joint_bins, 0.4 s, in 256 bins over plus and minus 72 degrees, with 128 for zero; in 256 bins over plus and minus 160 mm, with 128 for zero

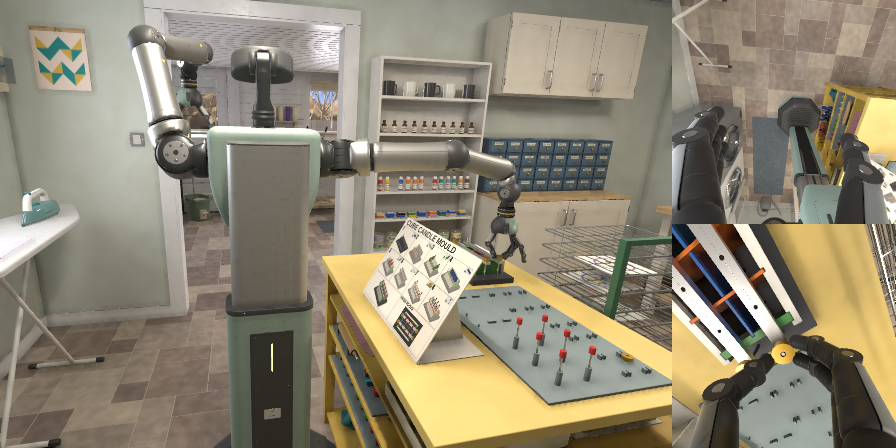R joints 72 108 -98 47 -74 21 149, 74 -864 950, 0 -1 -100, -47 -88 1, 20, tips 0 -20 145, 23 15 145, 0 18 146, -23 77 145. L joints 161 17 -145 85 -84 65 -142, 508 225 1362, 0 0 -100, 0 -100 0, 126, tips 0 76 145, 23 -74 147, 0 -74 147, -23 -74 147. Torso joints 785. Base. Camera -1130 69 1432, 93 -24 -26, -24 -97 3

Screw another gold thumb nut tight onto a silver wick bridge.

104 126 132 129 141 145 52 75 128 122 127 128 134 129 128 134 128 128 143 120 128 128 128 128 128 128 128 255 128 128 128 128 128 128 128 128 128 128 128 128 128 128 128 128
